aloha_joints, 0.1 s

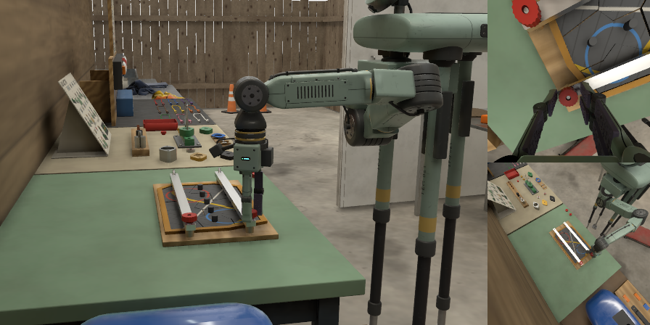R joints -89 112 90 97 -112 -87 -163, 628 324 61, 0 0 -100, -40 -92 0, 40. Torso joints 618. Base. Camera 864 1446 428, -19 -96 -22, -98 19 0
[-1.557, 1.954, 1.578, 1.684, -1.952, -1.520, -2.844, 0.33, 0.618, 0.000, 0.000, 0.000]

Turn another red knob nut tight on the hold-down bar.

[-1.557, 1.940, 1.566, 1.684, -1.939, -1.533, -2.744, 0.14, 0.618, 0.000, 0.000, 0.000]
